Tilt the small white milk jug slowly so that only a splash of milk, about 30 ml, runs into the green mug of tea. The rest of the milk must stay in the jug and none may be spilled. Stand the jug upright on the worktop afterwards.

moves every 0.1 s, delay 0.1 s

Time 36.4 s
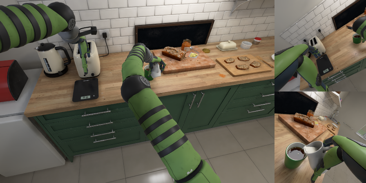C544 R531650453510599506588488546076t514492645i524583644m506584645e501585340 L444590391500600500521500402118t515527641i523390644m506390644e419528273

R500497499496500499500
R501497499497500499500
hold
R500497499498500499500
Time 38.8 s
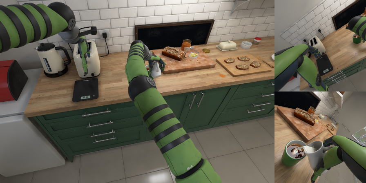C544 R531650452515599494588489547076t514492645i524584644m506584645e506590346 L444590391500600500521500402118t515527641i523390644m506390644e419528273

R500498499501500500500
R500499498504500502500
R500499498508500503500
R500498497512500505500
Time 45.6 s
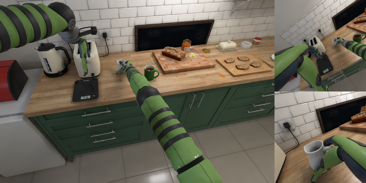C544 R468670491439564547551486585083t514490644i524588644m506588645e513610354 L444590391500600500521500402118t515527641i523390644m506390644e419528273

Rt501482495i499514499m500514498
R500498499t501493498i500504499m500505499
Rt500500501i500498500m500499500
Rm500498501
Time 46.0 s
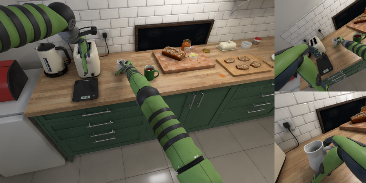C544 R468670491439564547551486585115t515474641i523604643m506604643e513610354 L444590391500600500521500402118t515527641i523390644m506390644e419528273

Rt500505501
Rt500503500
Rt500503500
hold
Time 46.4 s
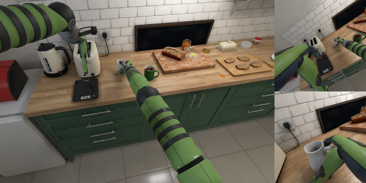C544 R468670491439564547551486585107t515480643i523602644m506602644e513611354 L444590391500600500521500402118t515527641i523390644m506390644e419528273

R504496497
R508491494
R514482489
R519472484
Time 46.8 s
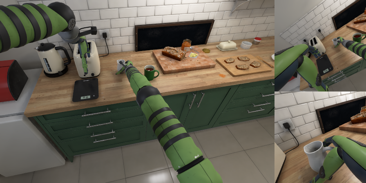C544 R469669490439564547551486585106t515481643i523602644m506602644e513608354 L444590391500600500521500402118t515527641i523390644m506390644e419528273

R523464480
R525458479
R523455480
R520454483
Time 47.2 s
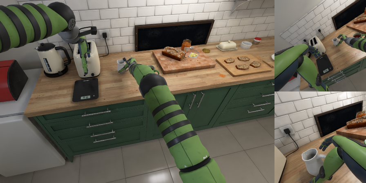C544 R477658485439564548551486585106t515481643i523602644m506602644e517589351 L444590391500600500521500402118t515527641i523390644m506390644e419528273

R516459486
R513467490
R508478493
hold
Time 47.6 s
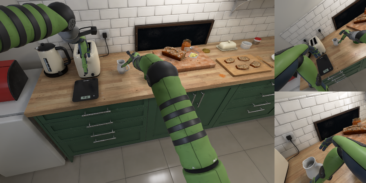C544 R483644480439564548551486585106t515481643i523602644m506602644e522574346 L444590391500600500521500402118t515527641i523390644m506390644e419528273

hold
R500498499
hold
hold
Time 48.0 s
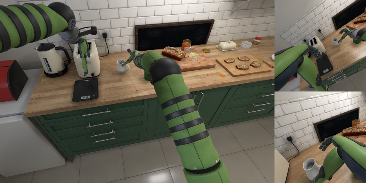C544 R484642479439564547551486585106t515481643i523602644m506602644e524572346 L444590391500600500521500402118t515527641i523390644m506390644e419528273

hold
hold
hold
hold
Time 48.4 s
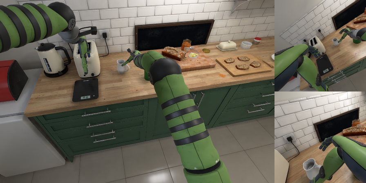C544 R484641479439564547551486585106t515481643i523602644m506602644e524571346 L444590391500600500521500402118t515527641i523390644m506390644e419528273

hold
hold
hold
hold
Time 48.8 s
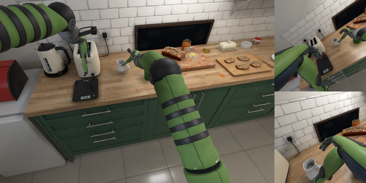C544 R484641479439564547551486585106t515481643i523602644m506602644e524571345 L444590391500600500521500402118t515527641i523390644m506390644e419528273

hold
hold
hold
hold
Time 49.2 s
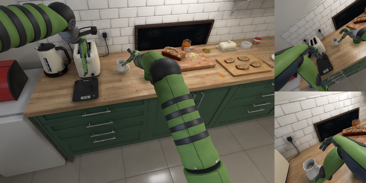C544 R484641479439564547551486585106t515481643i523602644m506602644e524571345 L444590391500600500521500402118t515527641i523390644m506390644e419528273

hold
hold
hold
hold
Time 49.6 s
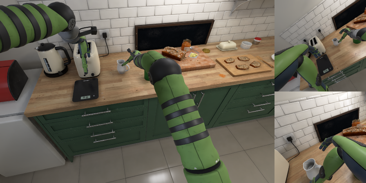C544 R484641479439564547551486585106t515481643i523602644m506602644e524571346 L444590391500600500521500402118t515527641i523390644m506390644e419528273

done
